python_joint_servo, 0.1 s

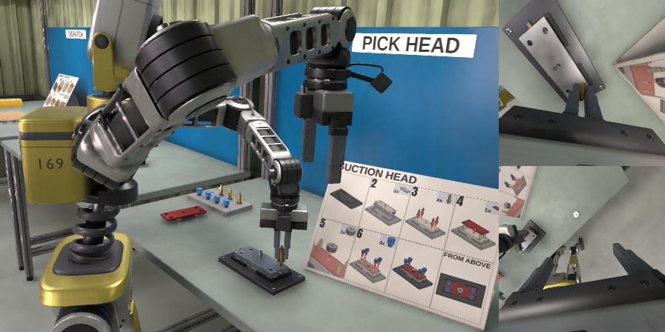R joints 146 56 -123 104 -58 99 -138, 381 -280 376, 0 0 -100, 0 -100 0, 110. L joints 88 15 -108 93 -93 72 -26, 414 18 68, 0 0 -100, 97 -26 0, 10. Torso joints 482. Base. Camera 133 -929 563, 19 94 -27, 98 -19 3
right.servo_j([2.554, 0.971, -2.142, 1.823, -1.011, 1.723, -2.401])
right.gripper.move(0.110)
left.servo_j([1.528, 0.269, -1.878, 1.628, -1.631, 1.254, -0.459])
left.gripper.move(0.010)
torso.move(0.482)
base.move(0.000, 0.000, 0.000)

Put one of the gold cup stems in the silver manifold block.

left.servo_j([1.519, 0.267, -1.884, 1.622, -1.639, 1.245, -0.459])
left.gripper.move(0.000)
